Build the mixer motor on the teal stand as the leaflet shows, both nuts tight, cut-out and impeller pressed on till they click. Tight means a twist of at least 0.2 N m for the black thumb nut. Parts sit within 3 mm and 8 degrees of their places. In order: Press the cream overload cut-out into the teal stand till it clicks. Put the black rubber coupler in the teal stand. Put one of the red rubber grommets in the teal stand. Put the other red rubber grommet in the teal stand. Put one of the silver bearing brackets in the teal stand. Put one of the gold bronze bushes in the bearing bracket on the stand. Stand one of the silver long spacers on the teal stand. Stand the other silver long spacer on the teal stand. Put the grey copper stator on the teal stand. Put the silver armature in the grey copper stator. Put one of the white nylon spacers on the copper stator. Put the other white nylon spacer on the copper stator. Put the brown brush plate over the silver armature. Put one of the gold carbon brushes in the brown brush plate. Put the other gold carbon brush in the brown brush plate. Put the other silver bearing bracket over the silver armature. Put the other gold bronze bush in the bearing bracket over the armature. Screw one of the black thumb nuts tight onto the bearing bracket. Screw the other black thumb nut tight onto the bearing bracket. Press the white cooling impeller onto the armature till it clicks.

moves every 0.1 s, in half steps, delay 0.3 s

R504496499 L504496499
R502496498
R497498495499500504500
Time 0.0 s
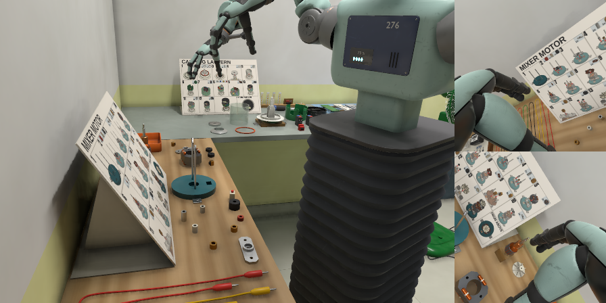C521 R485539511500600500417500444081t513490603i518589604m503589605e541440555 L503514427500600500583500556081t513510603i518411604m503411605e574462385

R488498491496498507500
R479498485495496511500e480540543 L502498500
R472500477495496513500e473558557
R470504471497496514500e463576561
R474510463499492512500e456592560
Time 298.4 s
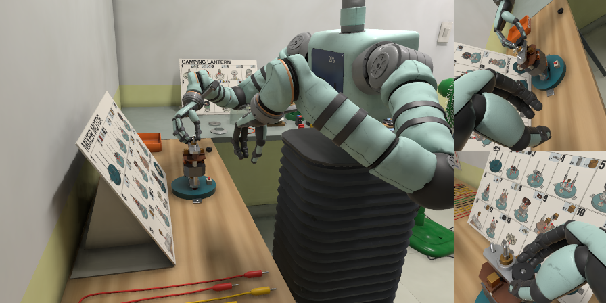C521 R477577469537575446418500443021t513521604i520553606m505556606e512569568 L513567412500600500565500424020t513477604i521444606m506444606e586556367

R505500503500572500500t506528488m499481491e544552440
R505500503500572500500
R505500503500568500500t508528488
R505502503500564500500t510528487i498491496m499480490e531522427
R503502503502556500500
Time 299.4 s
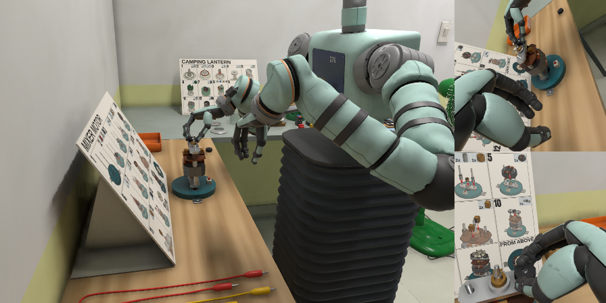C521 R478576468471575441410500544013t508527603i520548604m509557607e531587542 L514567411500600500565500424020t513477604i521444606m506444606e585556367

Rt501498500i500504500m500502499
Rt502494500i500509501m500505499
Rt503494501i501512502m500503499
Rt504496501i500514502m500500499
Ri500514502
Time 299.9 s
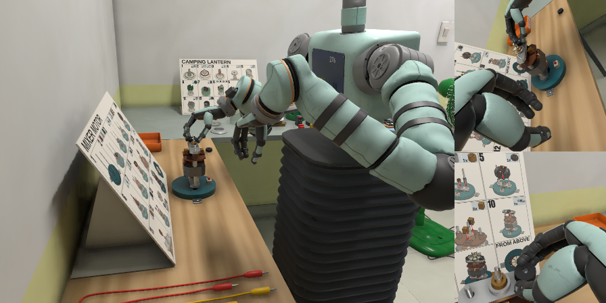C521 R478576468467575443414500550018t507524603i520548603m506560607e532587540 L513567412500600500565500424020t513477604i521444606m506444606e585556367

R500498502500496500500i499507501
R500496502500474500500i499499501m500499500
R497498503500450500500t501500500e451474579
R495498505500428500500i500496500
R493498505500414498500
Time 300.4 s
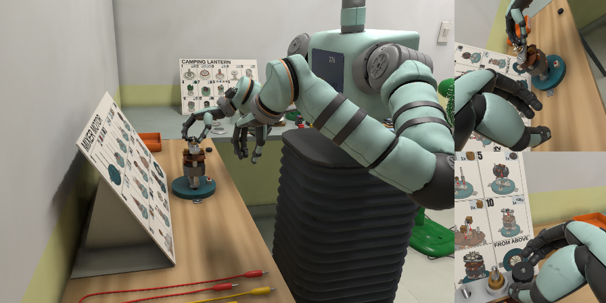C521 R478577469467575443413500550032t512519604i520564605m506561605e532587540 L513567412500600500565500424020t513477604i521444606m506444606e585556367

R495496505500410498500
R495494503498410498500
R493492503496420499500
R493492503496438499500t500502500i500496500m500497500
R496492501498464500500t500504500i500494500m500495500
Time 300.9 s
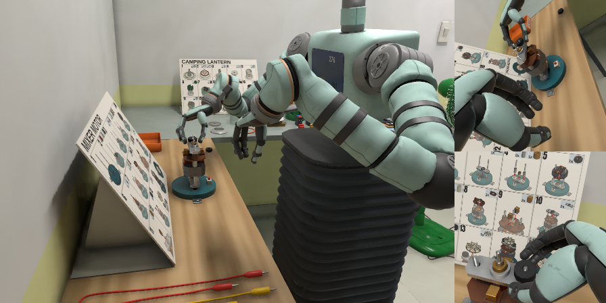C521 R478578468510577436401500485029t512519604i520560606m506561605e517574566 L513566412500600500565500424020t513477604i521444606m506444606e586556367

Ri500494500m500495500
Rt500504501i500494500m500495500
Rt500503501i500494500m500495500
Rt501500500i500498500m499498500
R503498503t501512496i499494497m499493497
